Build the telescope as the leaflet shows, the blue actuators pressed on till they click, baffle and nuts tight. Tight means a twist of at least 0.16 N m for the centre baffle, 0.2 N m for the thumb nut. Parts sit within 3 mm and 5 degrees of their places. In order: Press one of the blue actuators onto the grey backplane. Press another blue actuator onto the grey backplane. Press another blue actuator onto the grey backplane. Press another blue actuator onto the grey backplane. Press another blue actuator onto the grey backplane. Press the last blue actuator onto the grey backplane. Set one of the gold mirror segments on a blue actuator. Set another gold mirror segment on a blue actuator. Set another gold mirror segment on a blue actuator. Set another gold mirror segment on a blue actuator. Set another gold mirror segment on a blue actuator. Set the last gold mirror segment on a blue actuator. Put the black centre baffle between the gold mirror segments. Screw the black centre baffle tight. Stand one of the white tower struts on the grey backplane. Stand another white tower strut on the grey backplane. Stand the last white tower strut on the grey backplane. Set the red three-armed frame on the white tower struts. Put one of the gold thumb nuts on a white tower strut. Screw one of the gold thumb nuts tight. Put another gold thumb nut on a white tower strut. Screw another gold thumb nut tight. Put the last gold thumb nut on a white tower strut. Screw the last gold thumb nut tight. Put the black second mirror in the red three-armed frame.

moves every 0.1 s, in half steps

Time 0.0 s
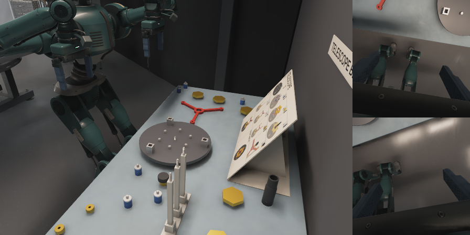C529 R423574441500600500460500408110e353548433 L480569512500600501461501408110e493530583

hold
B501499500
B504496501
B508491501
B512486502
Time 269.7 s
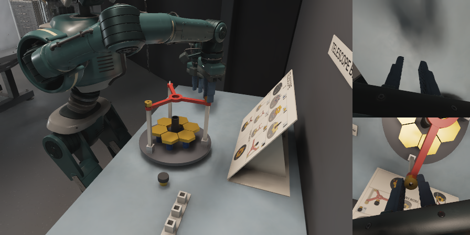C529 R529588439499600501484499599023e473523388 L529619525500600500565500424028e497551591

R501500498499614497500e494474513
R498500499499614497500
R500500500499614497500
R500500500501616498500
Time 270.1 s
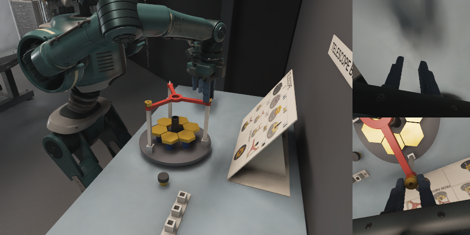C529 R529588439500600500560500580023e472518391 L529619525500600500565500424028e497551591

R500500500501616498500
R500500500501608498500e493474519
R500500500501570498500
hold
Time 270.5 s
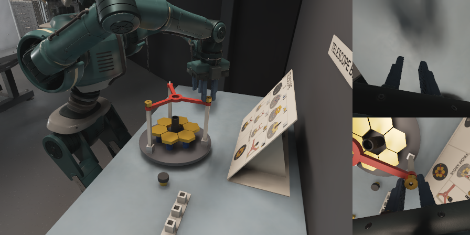C529 R528588439500600500595500530023e471514394 L529619525500600500565500424028e497551591

hold
hold
R500500500500520500500
R500500500500536500500
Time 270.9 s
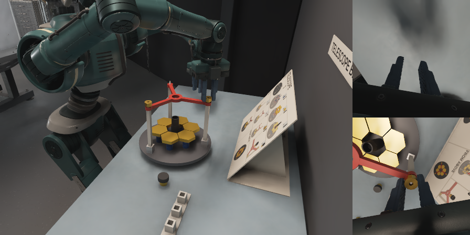C529 R528588439500600500597500522023e471513394 L529619525500600500565500424028e497551591

R500500500500530500500
hold
hold
R500500500501504498513
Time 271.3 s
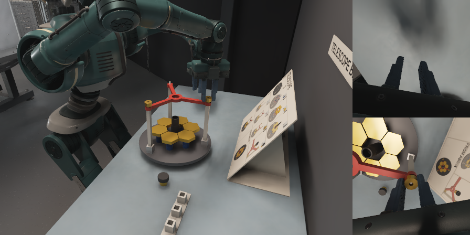C529 R528588439500600500599501514023e471513395 L529619525500600500565500424028e497551591

hold
R500500500500502500500
hold
hold
hold
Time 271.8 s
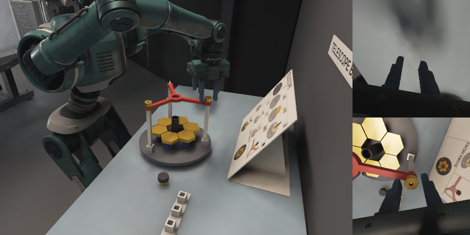C529 R528588439500600500599500513036e471512395 L529619525500600500565500424028e497551591

R496478494500496500500
R490460484500494500508
R476458460500488500500
R460478438500482500500
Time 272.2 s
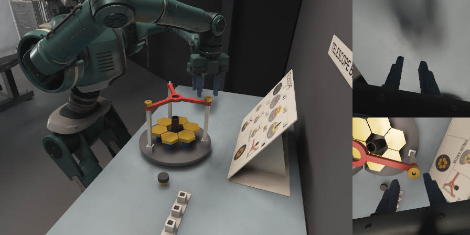C529 R526582435500600500598500517044e467510391 L529619525500600500565500424028e497551591

R449498419502478501500
R441516413501474503500
R440530411499474502500
R440538415499474502500
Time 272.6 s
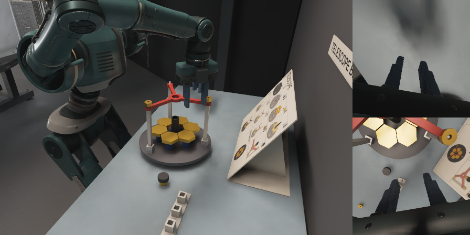C529 R515584417500600500594500534044e455511375 L529619525500600500565500424028e497551591

R441544418499474502500e438522434
R441548418499474502500e438536434
R442550420499474502500e437552431
R443554423499474502500e434566432
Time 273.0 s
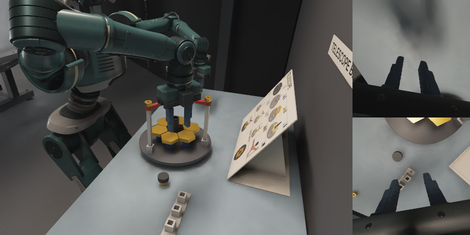C529 R503594400500600500586500552044e441519360 L529619525500600500565500424028e497551591

R442556420499474502500e429570439
R442556420499476502500e423572447
R441552422500476500500e418568458
R440552424500474500500e416566468
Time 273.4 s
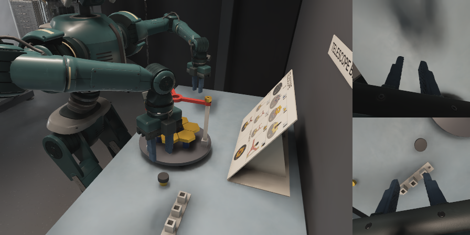C529 R490605383500600500575500567044e425533349 L529619525500600500565500424028e497551591

R439552426499474502500e417564475
R438552425499476502500
R436550424499476502500
R433550425500474500500
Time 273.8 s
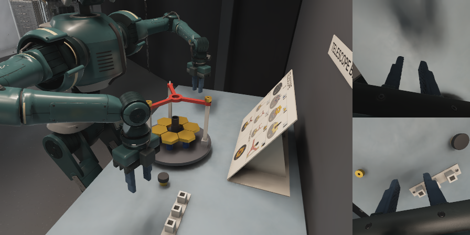C529 R477616367500600500561500579044e407545345 L529619525500600500565500424028e497551591

R433548425500474500500
R433544425499474502500
R431542424499474502500
R433538425500476500500
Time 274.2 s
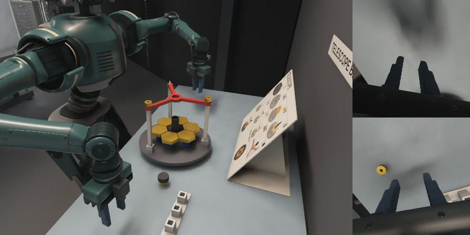C529 R463626351500600500545500589044e390553347 L529619525500600500565500424028e497551591

R441532433500478500500
R454524448499482502500
R474512470
hold
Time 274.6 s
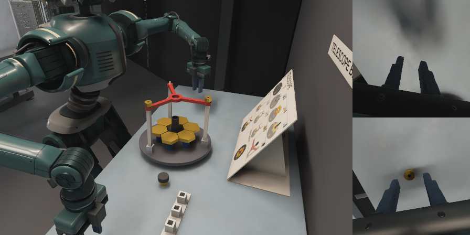C529 R453631340500600500534500594044e382556350 L529619525500600500565500424028e497551591

hold
hold
hold
R502522496
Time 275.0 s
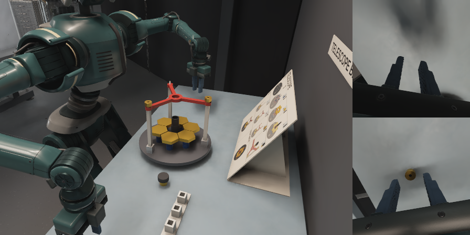C529 R454631340500600500534500594044e382556350 L529619525500600500565500424028e497551591

R503542493
R503550495500498500500
R501544498
R500526500
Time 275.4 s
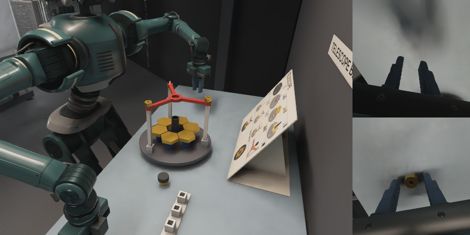C529 R454641339499600500533500594044e386555349 L529619525500600500565500424028e497551591

R500510500
hold
R498500499498500499460
R500500500498500499460
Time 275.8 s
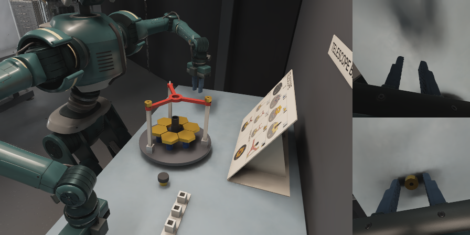C529 R454641339500600499533501594037e386555349 L529619525500600500565500424028e497551591

R500500500500500500460
R500500500500500500467
hold
hold
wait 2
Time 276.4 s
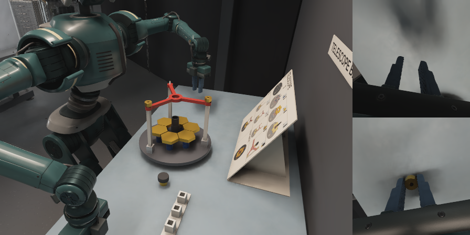C529 R454641339500600499533501594022e386555349 L529619525500600500565500424028e497551591

R507476510502486501500
R514452522502470501500
R529442547500446500500
R537446568500428500500
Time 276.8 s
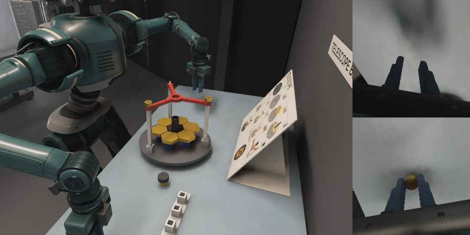C529 R457633344500600500512500599022e385555349 L529619525500600500565500424028e497551591

R545450580500420500500
R547452584502418501500
R547452585501416503500
R546452587500416500500
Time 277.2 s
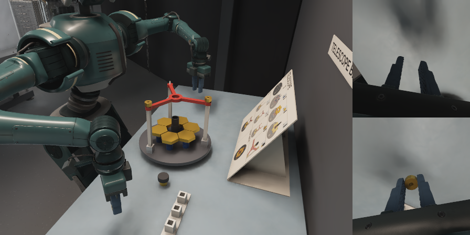C529 R466623361500600500454500589022e394552346 L529619525500600500565500424028e497551591

R544450586500418500500
R542450585500418500500
R542448585501418503500
R541448587501416503500
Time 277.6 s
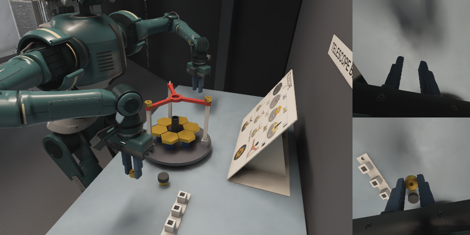C529 R475612380500600499411500546022e409547345 L529619525500600500565500424028e497551591

R539446588500416500500e584460510
R536446589500416500500
R532446588500418500500
R531446589501418503500
